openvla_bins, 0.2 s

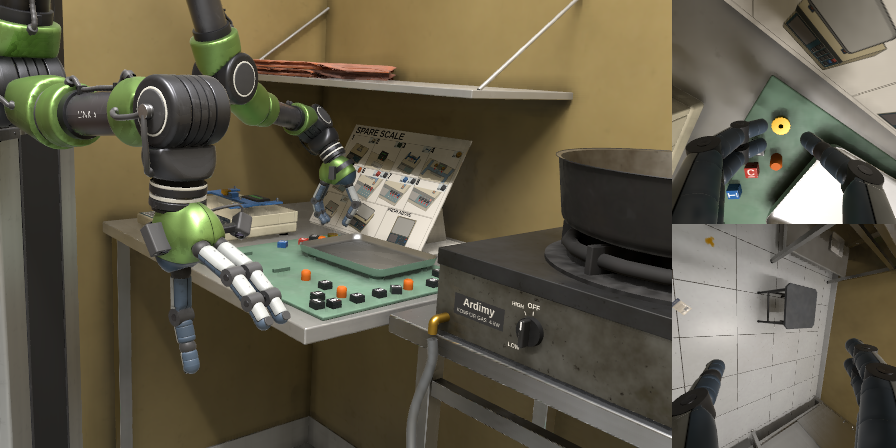R -111 115 733, 41 89 -19, 64 -43 -63, 126, tips 0 -75 146, 12 74 147, -12 74 147. L -2 -13 1751, -5 98 21, 93 12 -35, 35, tips 0 27 146, 12 -26 146, -12 -26 146. Base. Camera 423, 5 -98 -21

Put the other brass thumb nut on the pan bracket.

128 128 128 128 128 128 255 128 128 128 128 128 128 128 128 128 127 132 129 128 128 128 72 128 128 128 128 128 128 128 128 128 128 128 128
